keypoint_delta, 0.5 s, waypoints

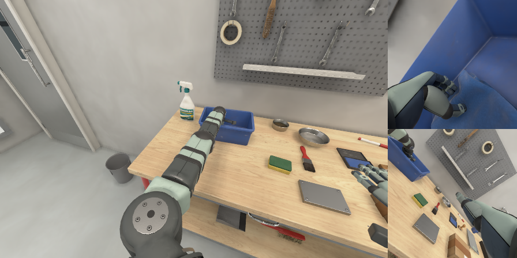R 394 342 169, 15 94 31, 39 -34 85, 25, tips 46 87 63, 23 121 81, 4 128 86, -15 123 80. L 167 564 765, 2 100 7, -23 7 -97, 32, tips 12 -15 104, 18 -59 105, 3 -59 105, -11 -60 102. Camera 584, 0 60 80, 100 0 0

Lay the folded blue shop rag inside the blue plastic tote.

R500500500501499504498502496t501500499i500500500m500499501r500499501 L499445489497502493502499515t500505500i500491500m500491500r500492500
